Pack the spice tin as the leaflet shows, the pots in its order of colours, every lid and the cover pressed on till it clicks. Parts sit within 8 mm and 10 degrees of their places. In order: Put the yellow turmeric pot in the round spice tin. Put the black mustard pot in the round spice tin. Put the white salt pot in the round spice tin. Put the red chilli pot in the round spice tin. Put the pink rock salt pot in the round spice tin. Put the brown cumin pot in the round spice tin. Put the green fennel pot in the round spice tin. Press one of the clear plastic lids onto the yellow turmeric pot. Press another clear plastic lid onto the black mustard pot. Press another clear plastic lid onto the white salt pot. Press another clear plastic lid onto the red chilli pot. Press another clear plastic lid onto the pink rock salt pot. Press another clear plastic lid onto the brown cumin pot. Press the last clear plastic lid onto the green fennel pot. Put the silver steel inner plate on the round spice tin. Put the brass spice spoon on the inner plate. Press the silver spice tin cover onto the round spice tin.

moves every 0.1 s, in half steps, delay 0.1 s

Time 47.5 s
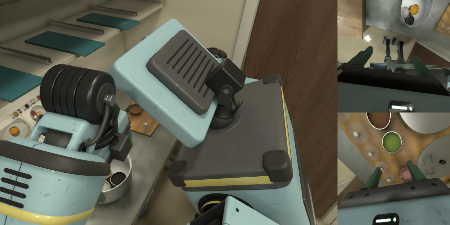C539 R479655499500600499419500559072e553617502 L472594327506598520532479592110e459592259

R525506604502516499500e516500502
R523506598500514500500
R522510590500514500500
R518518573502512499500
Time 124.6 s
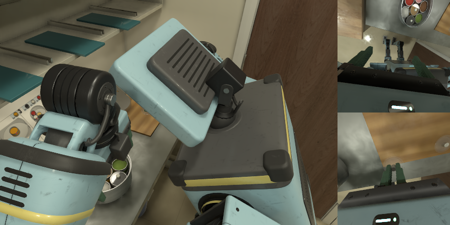C539 R478653449500600500538500592013e537608498 L473594327506598520532479592110e459591258

R465498398e412478451
R463498394e415482447
R463500394
R463498394
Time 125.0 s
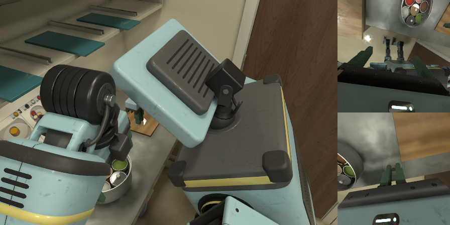C539 R471653428500600500538499593013e519605488 L472594327506598520532479592110e459592259

R466504395
R466504395e428492421
R466502395e435490416
R464500396e442488413
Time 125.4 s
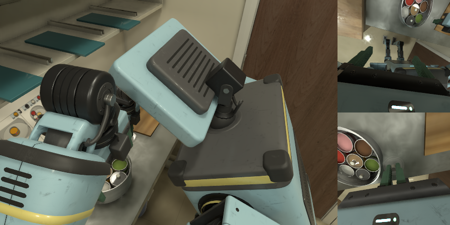C539 R463653405500600500538500593013e502603472 L472594327506598520532479592110e459591258

R463502394
R463500394
R465502400
R467502410
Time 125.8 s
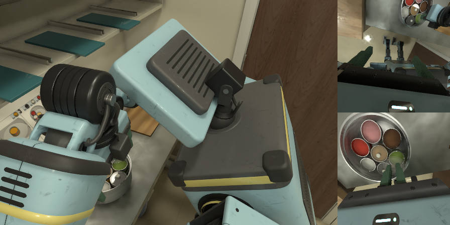C539 R454653380501600500538500593013e487602446 L472594327506598520532479592110e459592259

R472500427
R476498443e488496440
R484498463
R489498478
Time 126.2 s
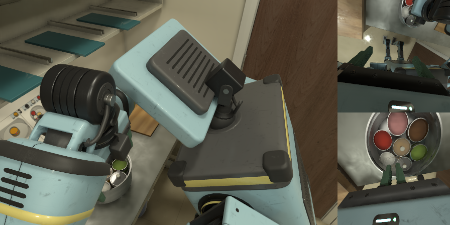C539 R449653366500600500538500593013e484602434 L472594327506598520532479592110e459591259

R493500492
hold
R498500501
hold
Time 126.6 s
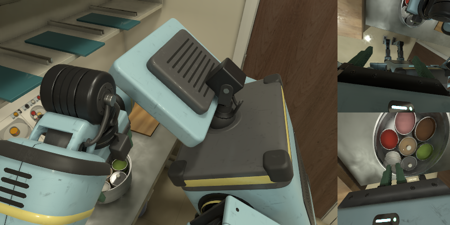C539 R448653363500600500538500593013e484602431 L472594327506598520532479592110e459591258

hold
R498512501
R496524501
R496538501
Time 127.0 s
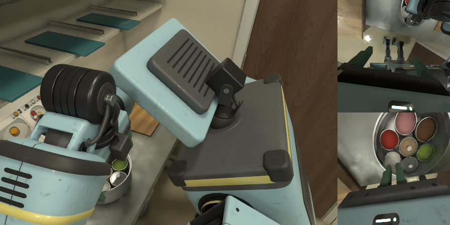C539 R447655363500600500538500593013e484602431 L473594327506598520532479592110e459591258

R496542501
R498536501
R500522500
R500510500
